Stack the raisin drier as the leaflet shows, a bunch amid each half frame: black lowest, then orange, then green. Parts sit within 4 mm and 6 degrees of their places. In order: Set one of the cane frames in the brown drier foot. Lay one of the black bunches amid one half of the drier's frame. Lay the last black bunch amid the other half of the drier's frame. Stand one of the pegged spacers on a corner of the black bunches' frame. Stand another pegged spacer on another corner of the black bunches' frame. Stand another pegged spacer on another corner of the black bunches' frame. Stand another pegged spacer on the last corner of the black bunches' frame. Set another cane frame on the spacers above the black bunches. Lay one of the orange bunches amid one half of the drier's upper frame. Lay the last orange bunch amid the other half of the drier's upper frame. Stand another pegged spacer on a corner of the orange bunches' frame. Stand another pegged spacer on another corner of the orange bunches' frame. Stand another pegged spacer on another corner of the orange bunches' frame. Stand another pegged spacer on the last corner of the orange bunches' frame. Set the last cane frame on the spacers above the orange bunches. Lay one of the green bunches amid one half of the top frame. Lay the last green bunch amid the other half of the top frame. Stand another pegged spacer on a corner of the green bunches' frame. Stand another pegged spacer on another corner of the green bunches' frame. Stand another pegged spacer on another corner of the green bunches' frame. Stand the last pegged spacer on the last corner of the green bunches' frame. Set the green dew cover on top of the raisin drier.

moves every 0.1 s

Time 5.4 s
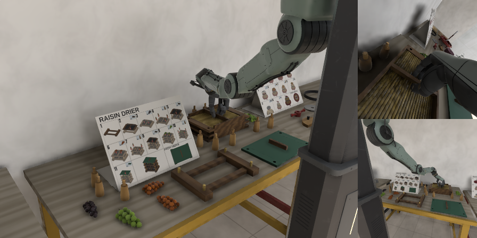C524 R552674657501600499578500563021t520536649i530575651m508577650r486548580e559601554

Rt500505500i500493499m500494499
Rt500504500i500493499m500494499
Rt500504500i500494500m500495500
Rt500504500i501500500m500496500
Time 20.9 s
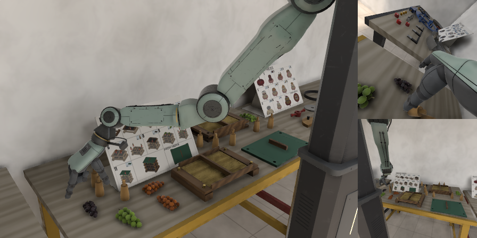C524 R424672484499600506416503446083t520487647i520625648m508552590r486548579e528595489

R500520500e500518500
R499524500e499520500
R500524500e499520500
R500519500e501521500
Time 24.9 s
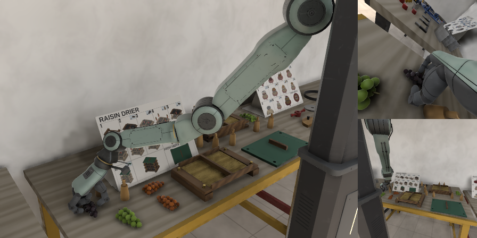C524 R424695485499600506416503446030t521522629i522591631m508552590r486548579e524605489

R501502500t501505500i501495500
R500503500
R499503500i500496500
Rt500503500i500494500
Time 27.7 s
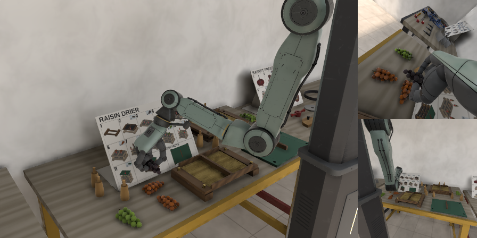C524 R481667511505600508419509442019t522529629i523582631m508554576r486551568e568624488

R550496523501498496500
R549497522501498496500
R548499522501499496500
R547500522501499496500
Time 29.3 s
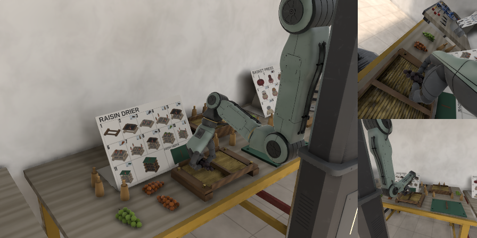C524 R528679533514599511423517439019t522529629i523582631m508554576r486551568e585626479

R499506500499502500500
R499512499499503499500
R499513499499502499500
R499511500
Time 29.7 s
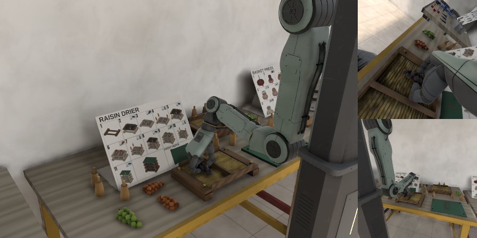C524 R527684532515599509421517441019t522529629i523582631m508554576r486551568e584626479

R500507500
R500504500
hold
hold
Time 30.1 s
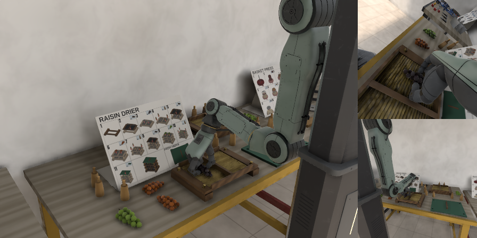C524 R527685532515599509421517441019t522529629i523582631m508554576r486551568e584626479

hold
Rt500502499i500497499
Rt500499500i500499500
Ri500501500
Rt500499500
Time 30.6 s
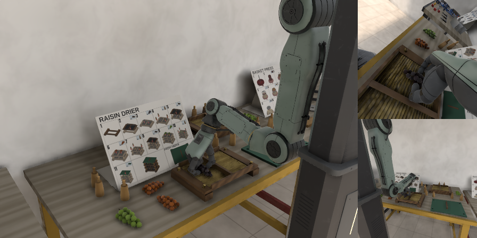C524 R527685532515599509421517441020t522528629i523582631m508554576r486551568e584626479

Rt500499500i500502500
Rt500498500i500502500
Rt500495500i500505500m500500501r500500501
Rt500497500i499505500m500499506r500498506
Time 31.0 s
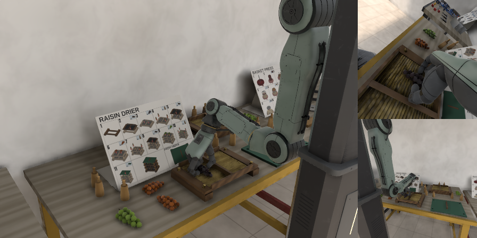C524 R527685532515599509421517441026t522525629i523586631m508554577r486551568e584626479

Ri499503499m500500507r500499506
Rm500500507r500499507
R500495500m500500507r500499506
R500485501m500499506r500499505
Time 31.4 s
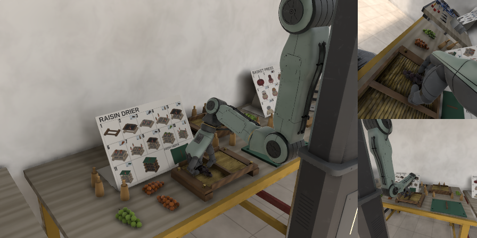C524 R527684532515599509421517441027t522524629i522588630m508553587r487549577e584626479

R501476509500501500500r500499503
R502472522500502501500t500500499
R503473535499503501500
R506477544499504500500
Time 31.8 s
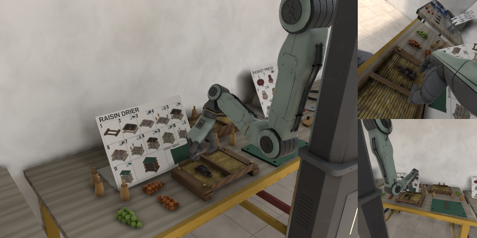C524 R529672544513599508419515443027t522524628i522588630m508552589r487548579e581626485

R507482548499504500500
R507485548499504501500
R507487548500505501500
R506488548500505501500
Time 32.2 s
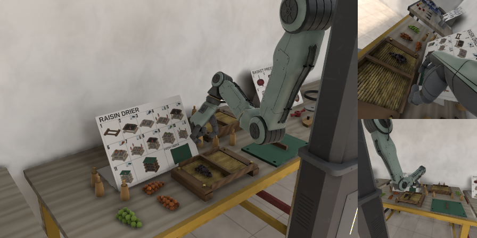C524 R532666565512599505415513449027t522524628i522588630m508552589r487548579e576623502

R506489547500504500500
R507489547500504500500
R507489547500504501500
R506488548500504501500
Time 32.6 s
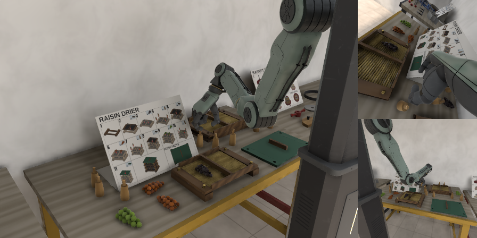C524 R535661585511599503412511454027t522524628i522588630m508552589r487548579e574616520

R506488546501504501500
R506488542501504501500
R505490532501503501500
R503493521501502501500
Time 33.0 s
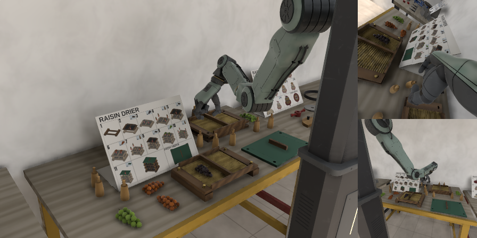C524 R537656602510599503409510459027t522524628i522588630m508552589r487548579e573608535

R501497510
R500498503
hold
hold
hold
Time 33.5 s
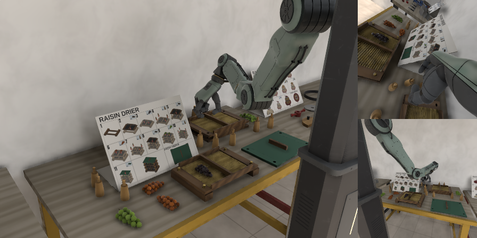C524 R537656604509600503409510459027t522524628i522588630m508552589r487548579e573606537

B503500500
B512500500
B525500500
B536500500
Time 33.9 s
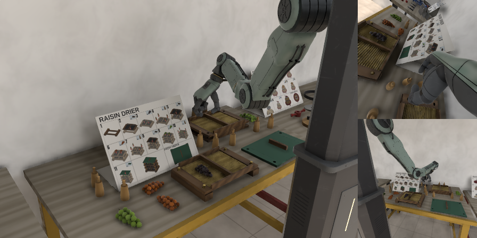C524 R535655607509600504409510459027t522524628i522588630m508552589r487548579e571606542

B545500500
B551500501
B553500501
B552500500
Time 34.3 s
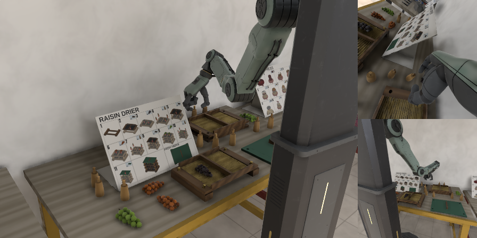C524 R524656627509599503409510459027t522524628i522588630m508552589r487548579e560606560

B547500500
B539500500
B529500500
B517500500
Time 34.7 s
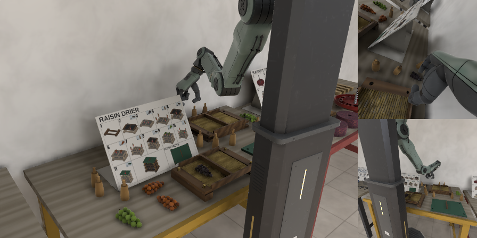C524 R515656642510599503409510459027t522524628i522588630m508552589r487548579e551606576

hold
hold
hold
hold
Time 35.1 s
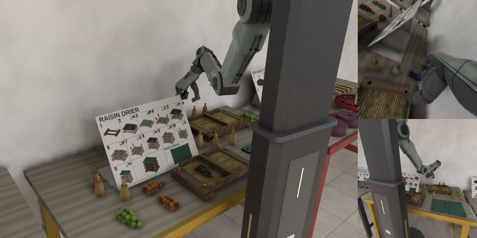C524 R514655643509599503409510459027t522524628i522588630m508552589r487548579e550606577

hold
hold
hold
hold
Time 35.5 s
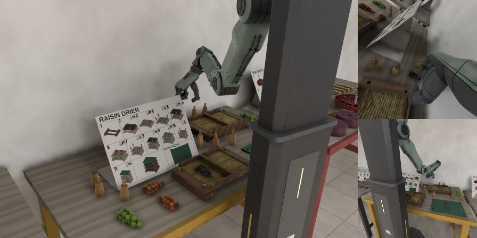C524 R514656643509599503409510459027t522524628i522588630m508552589r487548579e550606577

R500502500
R500508500e500508500
R500516500e500517500
R500522500e500522500
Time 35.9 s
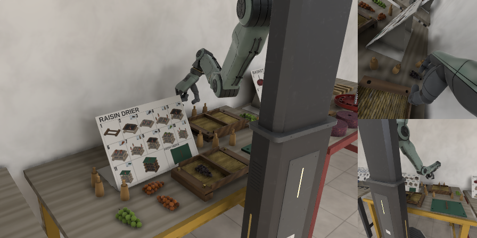C524 R514660643509599503409510459027t522524628i522588630m508552589r487548579e550610577

R500524500e500522500
R500523500e500521500
R500518500e500520500
R500509500e500514500
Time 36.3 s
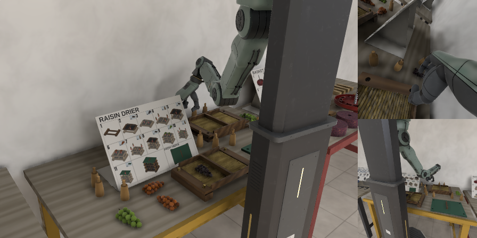C524 R514669643509599503409510459027t522524628i522588630m508552589r487548579e550619577

hold
hold
hold
hold
